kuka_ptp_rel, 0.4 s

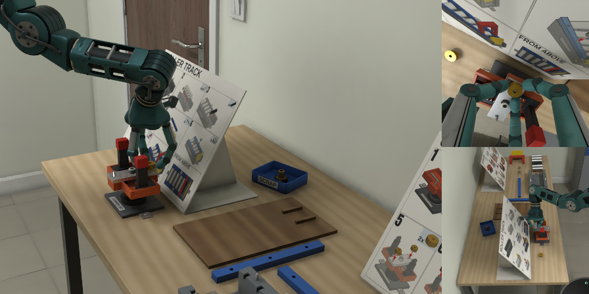R joints 68 38 45 31 -109 53, 299 -399 92, 0 -1 -100, -46 -89 1, 28, tips 0 -22 151, 20 11 151, -20 12 152. Torso joints 840. Base. Camera -614 -1254 646, 75 54 -38, 59 -81 1

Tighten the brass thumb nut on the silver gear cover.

PTP_REL {A1 -0.26, A2 1.32, A3 -2.55, A4 -1.09, A5 -0.30, A6 -2.40}
GRIP(30.6)
SET_thumb({thumb_x 0.0, thumb_y -2.1, thumb_z 1.0})
SET_index({index_x 0.7, index_y 0.6, index_z 1.1})
